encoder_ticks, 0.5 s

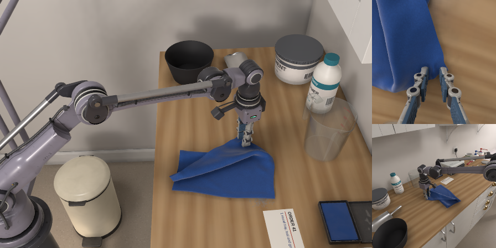R joints -22 57 100 0 90 5, 598 241 921, 0 0 -100, -30 95 0, 20. Camera 449 -498 1761, -1 69 -72, 100 -2 -4
1797,2696,3190,2045,3071,2101,20

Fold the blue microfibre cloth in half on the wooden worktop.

1806,2695,3197,2045,3071,2092,5
